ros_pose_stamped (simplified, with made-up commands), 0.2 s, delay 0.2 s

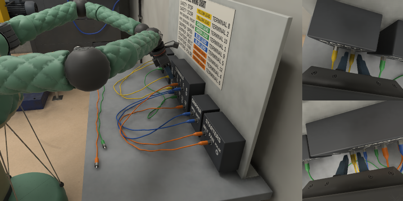R 900 83 124, 43 5 -90, 10 -99 0, 27. L 872 371 80, 43 5 -90, 11 -99 0, 27. Base. Camera 716 -966 600, 7 86 -51, 100 -9 0
right_pose: {position: {x: 0.9004, y: 0.0832, z: 0.1238}, orientation: {x: -0.974, y: -0.050, z: -0.221, w: 0.012}}
right_gripper: {position: 0.0267}
left_pose: {position: {x: 0.8718, y: 0.3711, z: 0.0804}, orientation: {x: -0.973, y: -0.051, z: -0.223, w: 0.014}}
left_gripper: {position: 0.0267}
base: {forward: 0.0000, left: 0.0000, turn_left: 0.000}

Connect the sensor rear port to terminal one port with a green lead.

right_pose: {position: {x: 0.8906, y: 0.0815, z: 0.1389}, orientation: {x: -0.975, y: -0.042, z: -0.220, w: 0.009}}
left_pose: {position: {x: 0.8604, y: 0.3709, z: 0.0974}, orientation: {x: -0.973, y: -0.068, z: -0.222, w: 0.017}}
